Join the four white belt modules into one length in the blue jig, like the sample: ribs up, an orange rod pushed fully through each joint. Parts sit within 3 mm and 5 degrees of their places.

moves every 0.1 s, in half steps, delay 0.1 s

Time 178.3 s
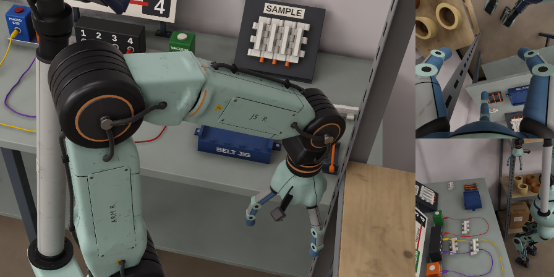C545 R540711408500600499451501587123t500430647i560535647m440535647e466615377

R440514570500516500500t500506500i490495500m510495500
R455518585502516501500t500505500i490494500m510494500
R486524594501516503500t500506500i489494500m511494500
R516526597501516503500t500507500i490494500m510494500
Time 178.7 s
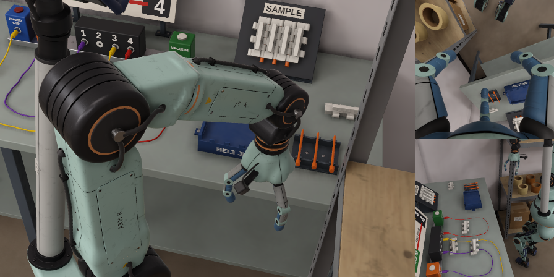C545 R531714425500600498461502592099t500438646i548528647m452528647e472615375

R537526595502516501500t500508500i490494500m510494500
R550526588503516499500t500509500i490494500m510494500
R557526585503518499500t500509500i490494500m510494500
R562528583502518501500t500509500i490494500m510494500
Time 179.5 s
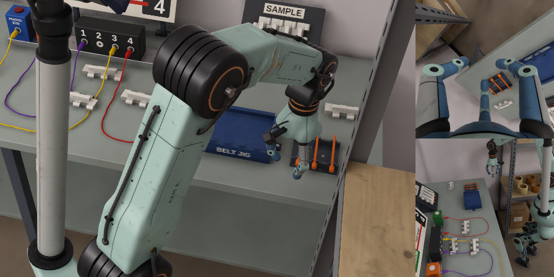C545 R555726461499600498485502599047t500463647i525514647m475515647e503625405

R574530574501516498500i499499500m501500500
R573530571501518498500t500507498i487493496m513493496
R574530569501518498500t500504500i499500500m501499500
R576530570501516498500t500509497i489494495m511493495
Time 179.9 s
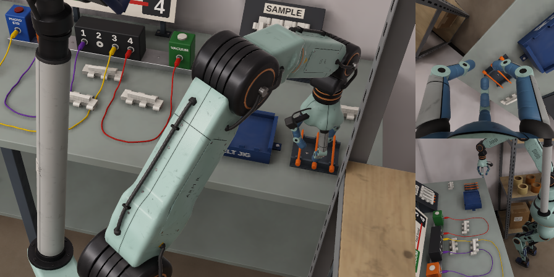C545 R572733479499600497499503600030t500474646i519511645m481511645e516638420

R576530570503516499500t500518493i481489489m519489489
R576532570503516499500t500499501i505503502m496503502
R573530567501516498500
R570528565501516498500i514508506
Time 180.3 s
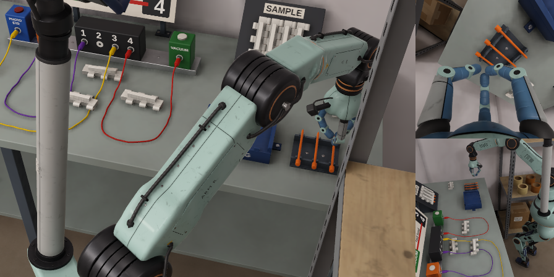C545 R586738492499600497509503600024t500478645i517510645m484509645e527658433

R556522553501512498500
R540518535501508498500
R523510517
R511506506m499500500
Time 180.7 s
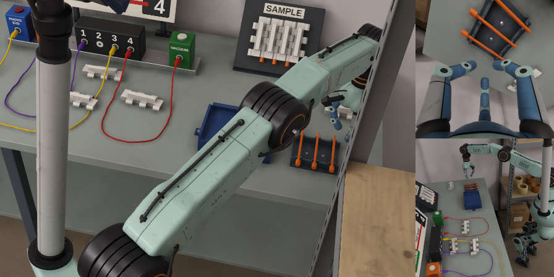C545 R594741501499600497516503599035t500474646i522513646m478513647e534679440

hold
hold
hold
B502502500
B506507500
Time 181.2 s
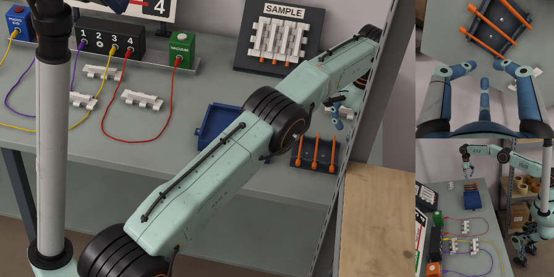C545 R595742501500600498516502599035t500474646i522513646m477513647e534680441

B511514500
B516520500
B521526500
B525530499
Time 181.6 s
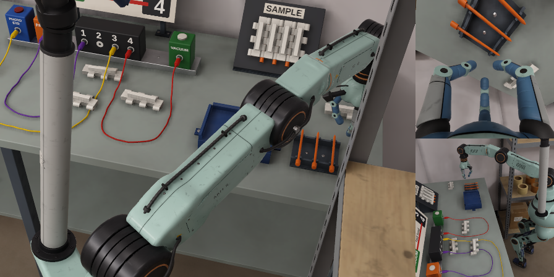C545 R596742509500600498516502599035t500474646i522513646m477513647e536680451

B527533499
B528534500
B527534500
B526532500
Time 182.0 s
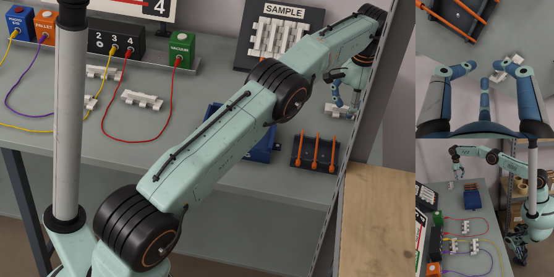C545 R599742527500600498516502599035t500474646i522513646m477513647e538680469

B523528499
B519524499
B514518500
B509511500
